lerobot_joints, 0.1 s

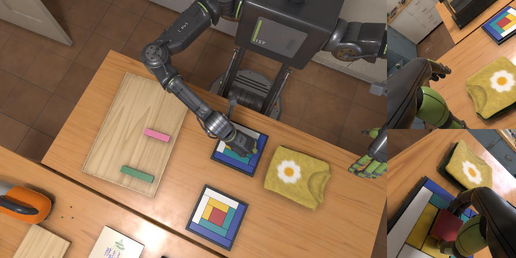R joints 83 25 -89 95 100 -53 -26, 439 43 38, 0 3 -100, 0 100 3, 47, tips 14 15 124, 24 77 125, 6 77 125, -10 43 56, -22 41 51. L joints 5 114 27 119 104 -74 39, 384 329 291, 0 0 -100, -100 0 0, 96, tips 15 12 123, 21 -106 124, 4 -106 125, -13 -107 122, -28 -104 102. Torso joints 371. Base. Camera 692 -32 1014, -24 -12 -96, -41 91 -1
{"right_j1.pos": 83.4, "right_j2.pos": 25.1, "right_j3.pos": -88.7, "right_j4.pos": 94.8, "right_j5.pos": 99.8, "right_j6.pos": -53.3, "right_j7.pos": -25.8, "right_grip.pos": 49, "right_thumb_x.pos": 13.9, "right_thumb_y.pos": 14.8, "right_thumb_z.pos": 124.5, "right_index_x.pos": 23.7, "right_index_y.pos": 76.6, "right_index_z.pos": 125.0, "right_middle_x.pos": 5.8, "right_middle_y.pos": 76.8, "right_middle_z.pos": 125.1, "right_ring_x.pos": -10.0, "right_ring_y.pos": 43.3, "right_ring_z.pos": 55.7, "right_little_x.pos": -21.7, "right_little_y.pos": 41.5, "right_little_z.pos": 51.3, "left_j1.pos": 4.5, "left_j2.pos": 113.9, "left_j3.pos": 26.9, "left_j4.pos": 118.9, "left_j5.pos": 104.3, "left_j6.pos": -73.8, "left_j7.pos": 38.9, "left_grip.pos": 100, "left_thumb_x.pos": 15.0, "left_thumb_y.pos": 12.0, "left_thumb_z.pos": 123.1, "left_index_x.pos": 21.1, "left_index_y.pos": -105.6, "left_index_z.pos": 124.2, "left_middle_x.pos": 4.0, "left_middle_y.pos": -106.2, "left_middle_z.pos": 125.3, "left_ring_x.pos": -12.6, "left_ring_y.pos": -106.9, "left_ring_z.pos": 121.5, "left_little_x.pos": -28.1, "left_little_y.pos": -104.4, "left_little_z.pos": 102.2, "t1.pos": 371.5, "forward.pos": 0.0, "left.pos": 0.0, "turn_left.pos": 0.0}

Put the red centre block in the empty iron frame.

{"right_j1.pos": 83.4, "right_j2.pos": 25.1, "right_j3.pos": -88.8, "right_j4.pos": 95.2, "right_j5.pos": 99.6, "right_j6.pos": -53.1, "right_j7.pos": -25.5, "right_grip.pos": 34, "right_thumb_x.pos": 14.3, "right_thumb_y.pos": 27.5, "right_thumb_z.pos": 122.8, "right_index_x.pos": 22.8, "right_index_y.pos": 70.6, "right_index_z.pos": 124.3, "right_middle_x.pos": 6.5, "right_middle_y.pos": 70.5, "right_middle_z.pos": 123.4, "right_ring_x.pos": -10.2, "right_ring_y.pos": 43.6, "right_ring_z.pos": 55.4, "right_little_x.pos": -21.1, "right_little_y.pos": 41.0, "right_little_z.pos": 51.8, "left_j1.pos": 4.5, "left_j2.pos": 113.9, "left_j3.pos": 26.9, "left_j4.pos": 118.9, "left_j5.pos": 104.3, "left_j6.pos": -73.8, "left_j7.pos": 38.9, "left_grip.pos": 100, "left_thumb_x.pos": 15.0, "left_thumb_y.pos": 12.0, "left_thumb_z.pos": 123.1, "left_index_x.pos": 21.1, "left_index_y.pos": -105.6, "left_index_z.pos": 124.2, "left_middle_x.pos": 3.9, "left_middle_y.pos": -106.2, "left_middle_z.pos": 125.3, "left_ring_x.pos": -12.6, "left_ring_y.pos": -106.9, "left_ring_z.pos": 121.5, "left_little_x.pos": -28.2, "left_little_y.pos": -104.4, "left_little_z.pos": 102.2, "t1.pos": 371.5, "forward.pos": 0.0, "left.pos": 0.0, "turn_left.pos": 0.0}
